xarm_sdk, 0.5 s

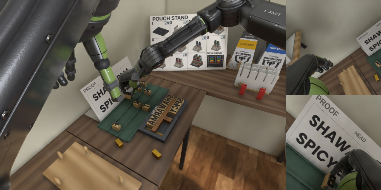R 618 -176 57, 8 1 -100, 99 9 8, 13, tips 15 27 124, 15 66 125, 7 44 68, -9 40 61, -21 40 54. L 448 116 352, 0 0 -100, -100 0 0, 96, tips 15 12 123, 21 -106 124, 4 -106 125, -13 -107 122, -28 -104 102. Base. Camera 240 256 514, 44 -63 -64, -85 -52 -7
right.set_servo_cartesian([617.9, -176.4, 56.8, 175.3, 0.1, 95.4])
right.set_gripper_position(115)
right.move_thumb(14.8, 27.0, 124.1)
right.move_index(15.2, 66.5, 125.2)
right.move_middle(6.6, 43.6, 68.3)
right.move_ring(-9.4, 40.2, 60.6)
right.move_little(-21.1, 39.6, 54.5)
left.set_servo_cartesian([448.1, 115.9, 352.2, 179.9, 0.1, -90.0])
left.set_gripper_position(850)
left.move_thumb(15.0, 12.0, 123.1)
left.move_index(21.1, -105.7, 124.2)
left.move_middle(4.0, -106.2, 125.3)
left.move_ring(-12.6, -106.9, 121.5)
left.move_little(-28.2, -104.4, 102.2)
base.move(0.0, 0.0, 0.0)

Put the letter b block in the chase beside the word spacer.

right.set_servo_cartesian([552.1, -159.0, 75.5, 175.3, 0.1, 93.5])
right.set_gripper_position(3)
right.move_thumb(16.0, 43.5, 119.9)
right.move_index(17.4, 50.4, 120.6)
right.move_middle(6.6, 43.5, 64.9)
right.move_ring(-9.9, 41.5, 56.6)
right.move_little(-21.2, 40.8, 52.2)
left.set_servo_cartesian([448.2, 116.1, 352.1, 179.9, 0.0, -90.0])
base.move(0.0, -0.1, 0.0)
